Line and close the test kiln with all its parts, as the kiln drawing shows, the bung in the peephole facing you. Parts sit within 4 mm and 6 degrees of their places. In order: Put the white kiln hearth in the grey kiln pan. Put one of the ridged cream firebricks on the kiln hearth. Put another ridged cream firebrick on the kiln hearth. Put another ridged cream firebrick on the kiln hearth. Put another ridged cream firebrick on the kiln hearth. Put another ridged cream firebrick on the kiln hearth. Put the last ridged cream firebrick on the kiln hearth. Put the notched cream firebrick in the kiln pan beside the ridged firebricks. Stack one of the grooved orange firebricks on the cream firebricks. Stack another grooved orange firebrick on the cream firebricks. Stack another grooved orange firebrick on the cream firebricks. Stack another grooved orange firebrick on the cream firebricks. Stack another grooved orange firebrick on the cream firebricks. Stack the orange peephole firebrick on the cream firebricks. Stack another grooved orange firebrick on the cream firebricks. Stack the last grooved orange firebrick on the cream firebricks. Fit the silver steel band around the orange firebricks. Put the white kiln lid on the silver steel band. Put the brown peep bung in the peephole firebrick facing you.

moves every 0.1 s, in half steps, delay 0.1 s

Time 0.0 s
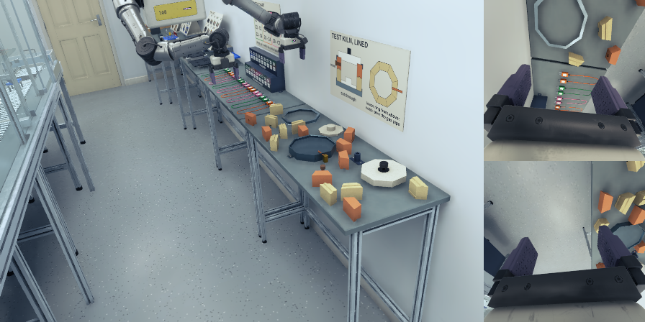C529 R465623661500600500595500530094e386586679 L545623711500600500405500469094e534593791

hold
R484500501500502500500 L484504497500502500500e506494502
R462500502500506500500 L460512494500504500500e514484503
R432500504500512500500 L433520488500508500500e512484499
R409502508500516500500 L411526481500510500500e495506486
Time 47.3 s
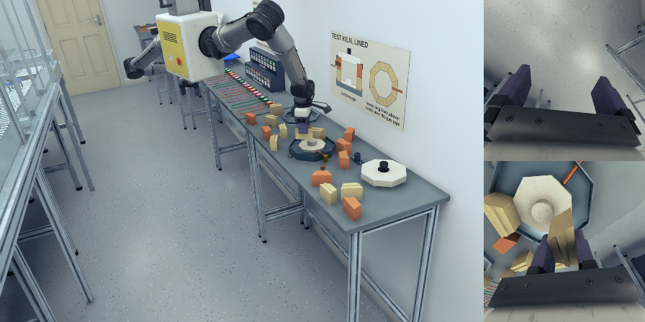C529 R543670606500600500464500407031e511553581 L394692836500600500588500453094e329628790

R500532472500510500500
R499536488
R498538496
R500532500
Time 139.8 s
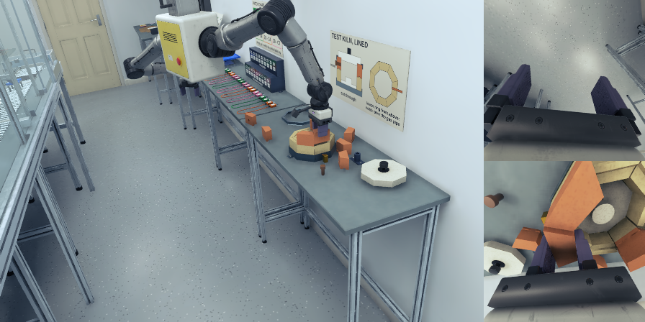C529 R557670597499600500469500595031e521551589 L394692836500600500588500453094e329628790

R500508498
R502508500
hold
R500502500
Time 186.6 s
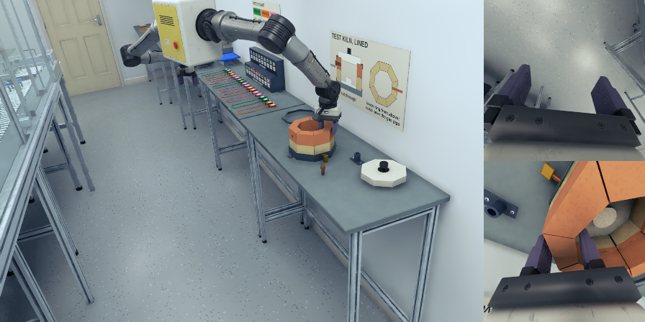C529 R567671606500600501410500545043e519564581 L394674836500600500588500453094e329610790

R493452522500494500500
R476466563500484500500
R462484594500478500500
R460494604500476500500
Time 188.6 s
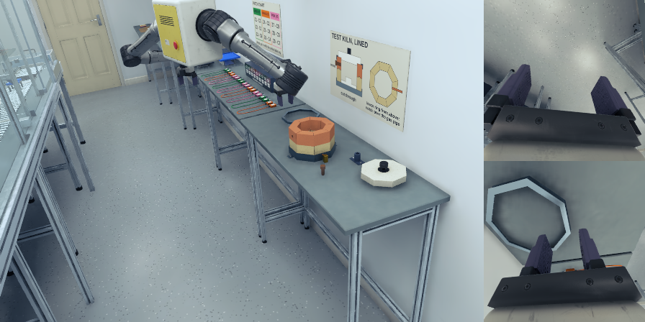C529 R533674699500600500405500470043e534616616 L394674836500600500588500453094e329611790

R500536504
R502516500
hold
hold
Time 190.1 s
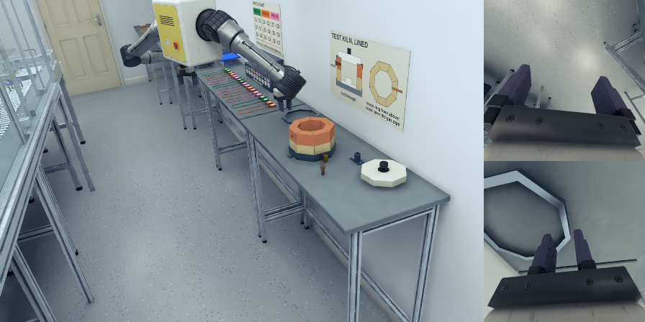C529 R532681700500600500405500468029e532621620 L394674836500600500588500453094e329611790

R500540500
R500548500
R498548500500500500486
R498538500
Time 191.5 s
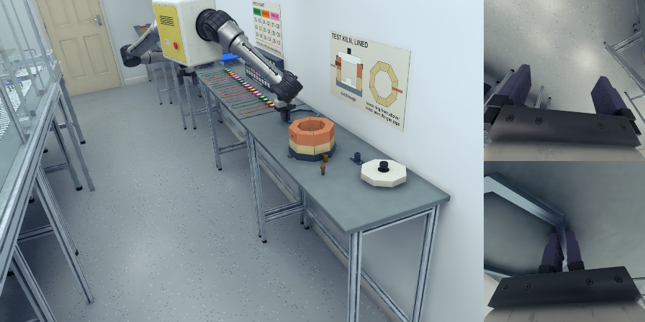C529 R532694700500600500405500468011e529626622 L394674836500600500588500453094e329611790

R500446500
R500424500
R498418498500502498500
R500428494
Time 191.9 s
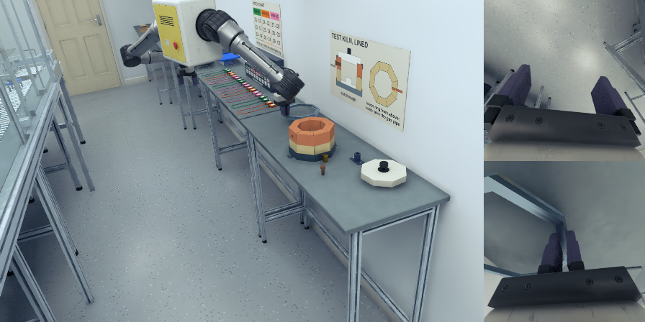C529 R532682700500600500405500468011e532621619 L394674836500600500588500453094e329611790

R502448492500502500500
R500472494
R500490500
hold
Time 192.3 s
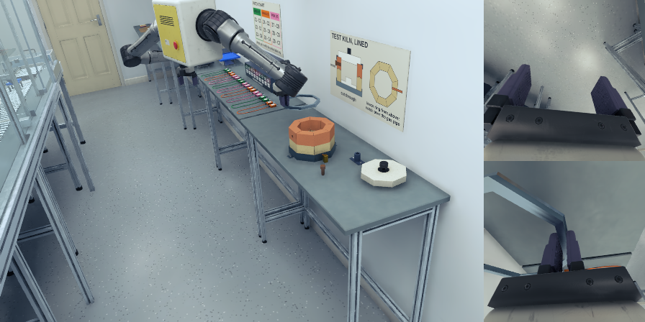C529 R532673699500600500405500470011e533618618 L394674836500600500588500453094e329611790

hold
R500478494500502498500
R501454486500504498500
R502440462500512498500
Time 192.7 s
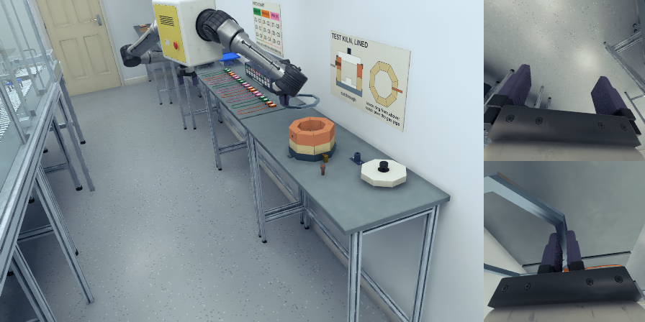C529 R532671699500600500405500470011e533617617 L394674836500600500588500453094e329611790

R502442436500518500500
R499454414500524500500
R500470404500528500500
R500486400500528500500
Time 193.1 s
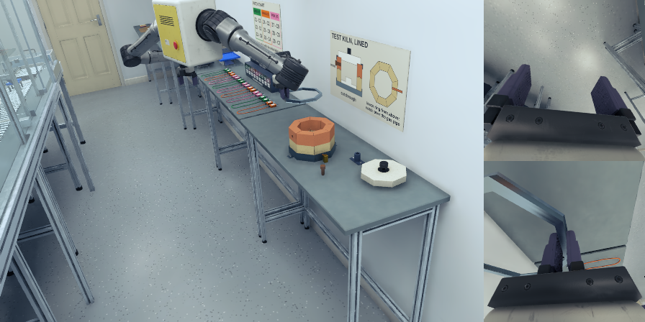C529 R532660686500600500402500482011e532606605 L394674836500600500588500453094e329611790

R502496400500528498500
R504500400500530498500
R504500398500530500500
R504500398500528500500
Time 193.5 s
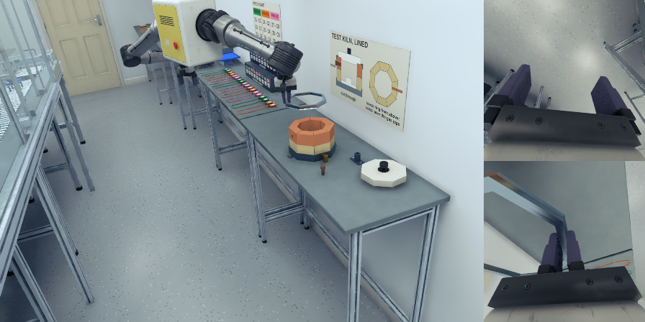C529 R532658662500600500400500507011e523579585 L394674836500600500588500453094e329611790

R502500400500528498500
R502500402500530498500
R504502404498530500500
R504504410498526500500e476430493
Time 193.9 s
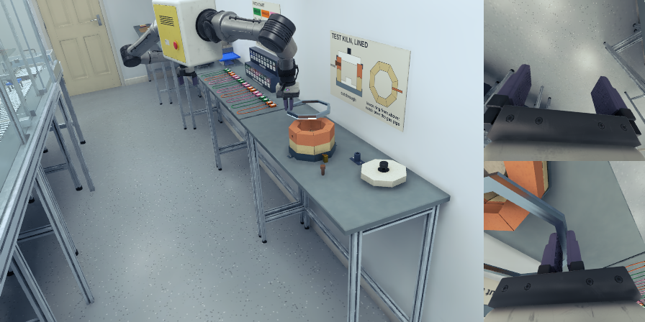C529 R532658643501600500403500526011e519562581 L394674836500600500588500453094e329611790

R501506418500524498500
R500508438500518498500
R499510458498512500500
R499508480
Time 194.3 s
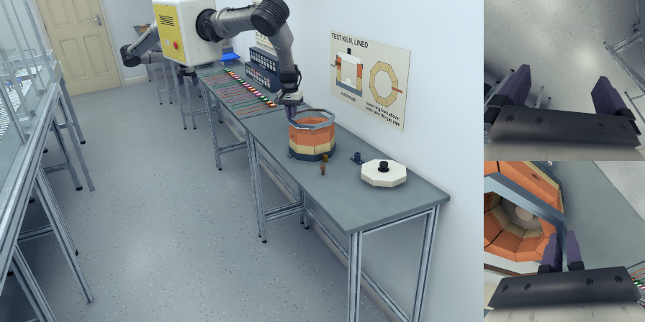C529 R533660626501600500409501542011e515549580 L394674836500600500588500453094e329611790

hold
hold
hold
R500508500
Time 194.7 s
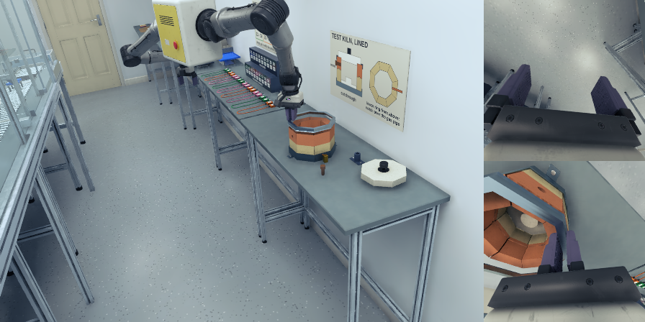C529 R533661624500600499410500544011e515549580 L394674836500600500588500453094e329611790

R498516498
R496516498
R498512498
R502510500
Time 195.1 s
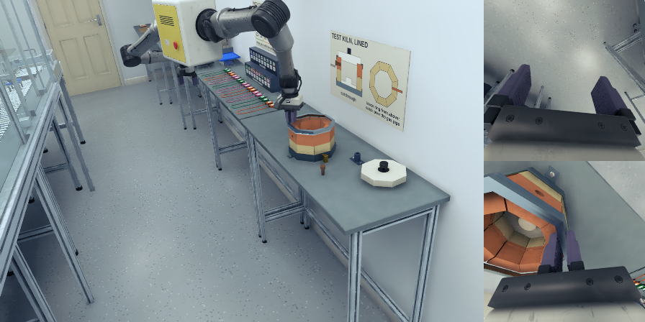C529 R532664623500600500410500544011e515551580 L394674836500600500588500453094e329611790

R502510500498500498500
R500510500
R500508500
hold
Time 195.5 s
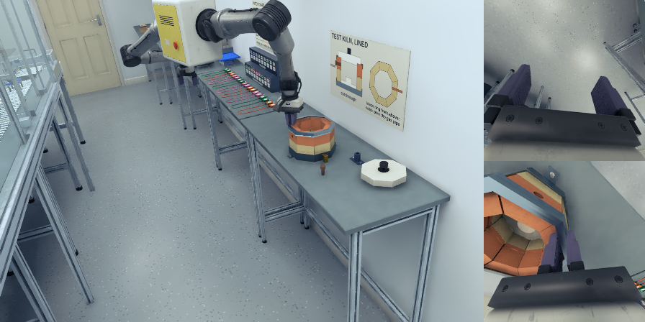C529 R532666623501600499410501544011e516553580 L394674836500600500588500453094e329611790

hold
R500500498500500500515
R500500498500500500513
hold
hold
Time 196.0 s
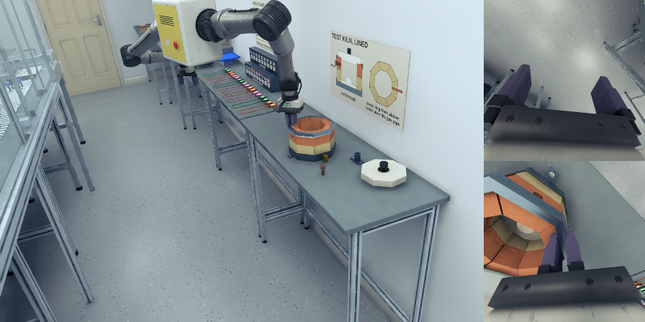C529 R532667623500600499410501544011e516554580 L394674836500600500588500453094e329611790

hold
hold
R502496500
R502476500
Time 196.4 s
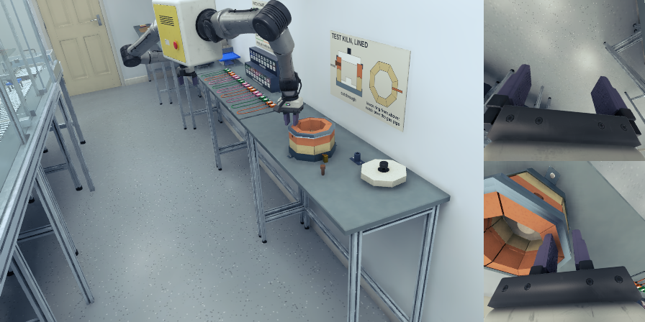C529 R532667623501600499410501544026e516554580 L394674836500600500588500453094e329611790

R504454494500498498524
R524440475496490496500
R545440453490480493500
R560460438487474491500
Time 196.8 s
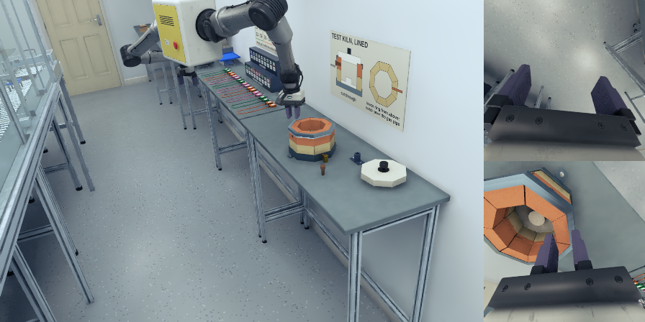C529 R537655618504600496407505537030e513541581 L394674836500600500588500453094e329611790

R566488432485470491500
R568508430483468491500
R570518430483468491500
R571526428482470493500e510532497
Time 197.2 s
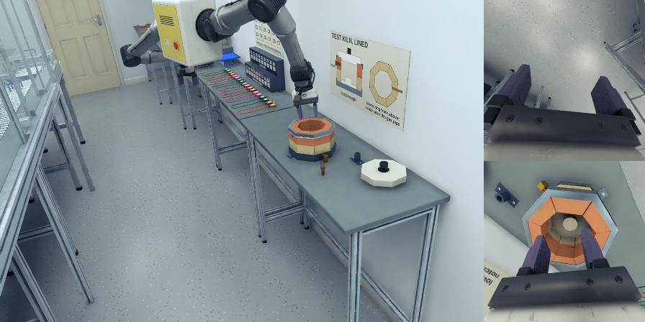C529 R550655605511599487402513517050e514539582 L394674836500600500588500453094e329611790

R571530428480470493500
R568532430480470493500
R568530432478470495500
R570526430478470495500
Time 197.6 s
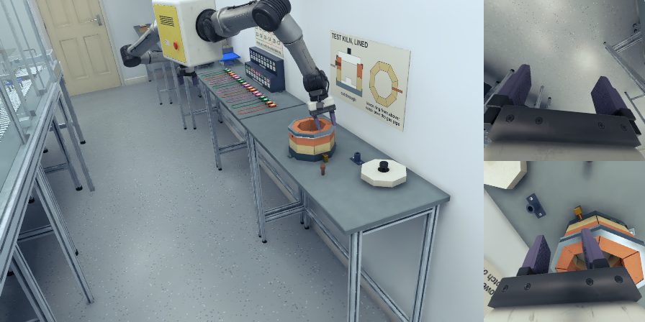C529 R567661588521595476402519489050e517549581 L394674836500600500588500453094e329611790

R571524428478470495500
R573522428478470497500
R573522428476472497500
R570522430476472497500
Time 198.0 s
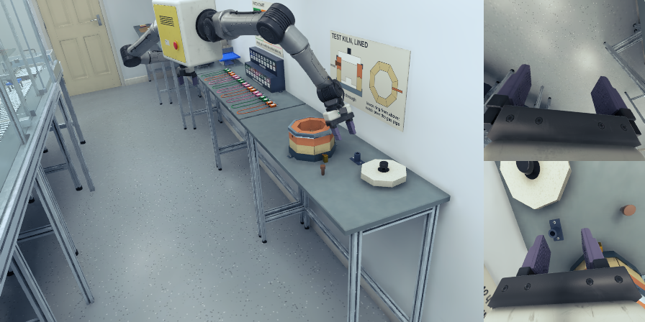C529 R580666575528590468407518468050e519556581 L394674836500600500588500453094e329611790

R568524432474472498500
R566526430474472500500
R566528430474474500500
R564526434476476499500
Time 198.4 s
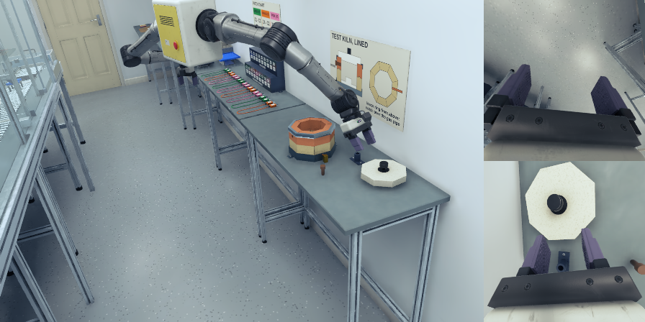C529 R596671558537583457417509445050e521576582 L394674836500600500588500453094e329611790

R557526445478478499500
R545524459482484501500
R530524474488490501500
R517514487
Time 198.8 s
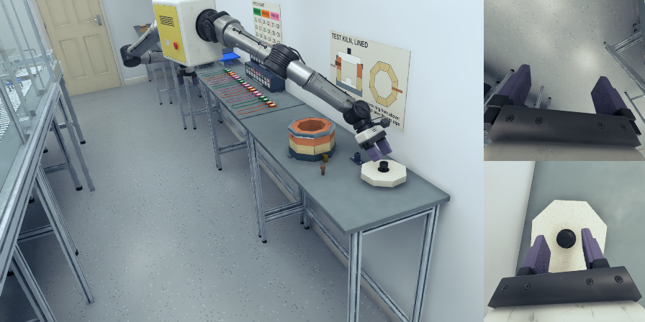C529 R605676549541578452424501435050e522590587 L394674836500600500588500453094e329611790

R506506496498498498500
hold
hold
hold
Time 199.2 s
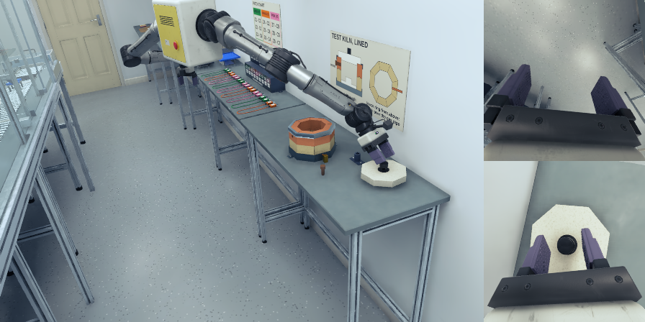C529 R607677548543577452425500434050e523594589 L394674836500600500588500453094e329611790

hold
R500508500
R500518500
R500528500
R500530500500500500485
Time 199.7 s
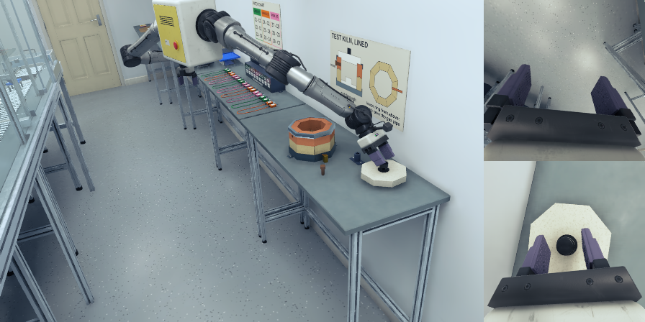C529 R607680548543577452425500434050e523596590 L394674836500600500588500453094e329611790

R500526500
R500516500
R500508500
hold
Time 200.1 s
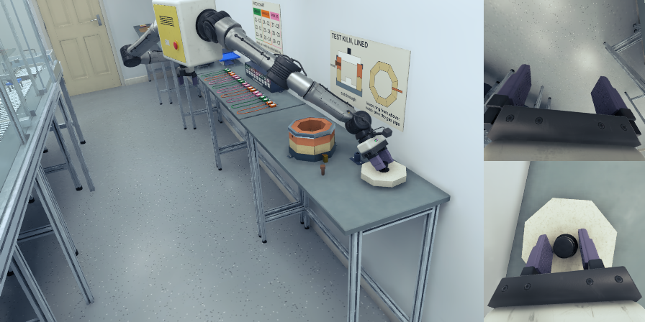C529 R607684548543577452425501434037e524602594 L394674836500600500588500453094e329611790

hold
R500500498498500500485
hold
R500500500
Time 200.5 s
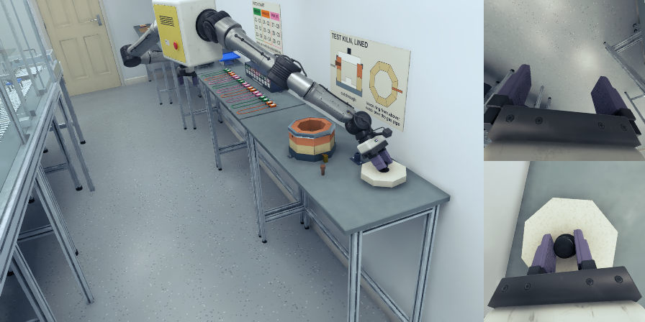C529 R607685548543576452425500434030e524602594 L394674836500600500588500453094e329611790

hold
R500496500
R500474500
R500448498
R502420496
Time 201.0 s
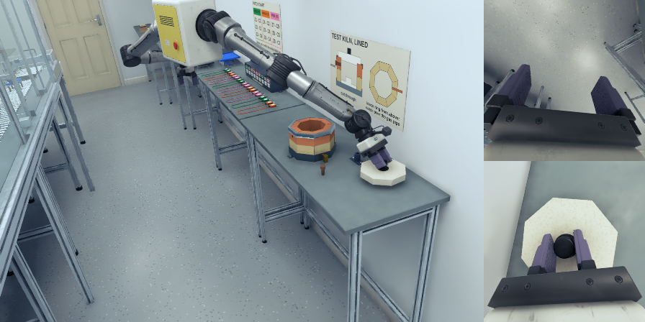C529 R606680548542576451425500434029e523597590 L394674837500600500588500453094e329611790

R500410498
R498422502
R498444504
R498470504
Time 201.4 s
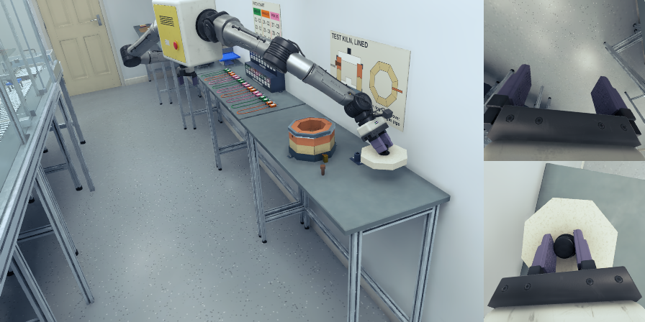C529 R606665549543576451425500434029e522581584 L394674836500600500588500453094e329611790

R500486502
hold
hold
hold
hold
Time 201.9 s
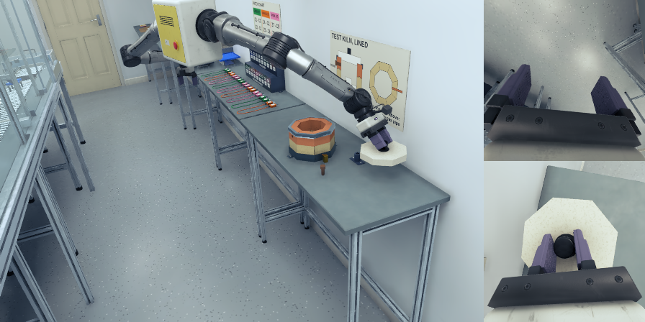C529 R606664549543576451425500434029e522579584 L394674836500600500588500453094e329611790

R502496498
R504496498
hold
hold
R500496498
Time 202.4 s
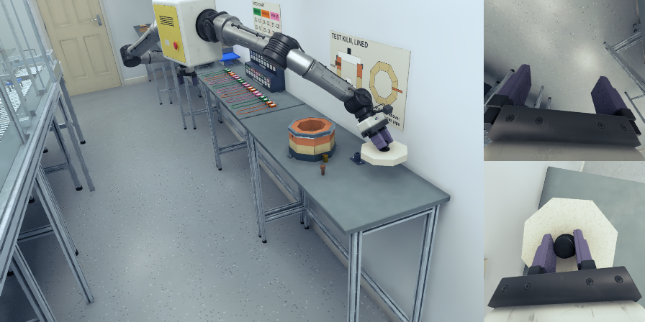C529 R606664549543576451425500434029e522580584 L394674836500600500588500453094e329611790

hold
R498484502
R494462508500502500500
R483440523
R465432544500502500500
